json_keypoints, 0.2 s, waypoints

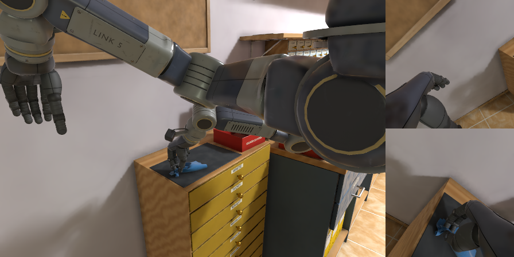R 587 30 22, 0 0 -100, 100 -5 0, 0, tips 16 42 122, 23 57 124, 6 57 124, -10 43 56, -22 42 51. L 540 371 285, 0 0 -100, -100 0 0, 96, tips 15 12 123, 21 -106 124, 4 -106 125, -13 -107 122, -28 -104 102. Camera 52 466 404, 68 -65 -33, -70 -71 -4
{"right": {"points": [586.9, 29.7, 141.6, 577.0, 30.3, 21.6, 596.9, 29.3, 21.6], "thumb": [15.7, 42.5, 122.3], "index": [22.7, 57.1, 124.1], "middle": [6.0, 56.5, 123.7], "ring": [-10.1, 42.8, 55.9], "little": [-21.8, 42.2, 51.0]}, "left": {"points": [540.6, 370.7, 404.6, 482.3, 370.7, 284.7, 598.3, 370.7, 284.5], "thumb": [15.1, 12.0, 123.1], "index": [21.1, -105.7, 124.2], "middle": [4.0, -106.2, 125.3], "ring": [-12.5, -106.9, 121.5], "little": [-28.1, -104.4, 102.2]}}

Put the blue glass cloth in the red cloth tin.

{"right": {"points": [586.7, 30.1, 161.6, 577.0, 30.4, 41.6, 596.9, 29.2, 41.6], "thumb": [16.7, 48.5, 120.3], "index": [22.8, 53.3, 123.1], "middle": [6.0, 52.8, 122.7], "ring": [-9.6, 41.6, 56.9], "little": [-21.0, 41.5, 51.3]}, "left": {"points": [540.4, 369.9, 404.8, 482.2, 370.0, 285.0, 598.2, 370.0, 284.7]}}
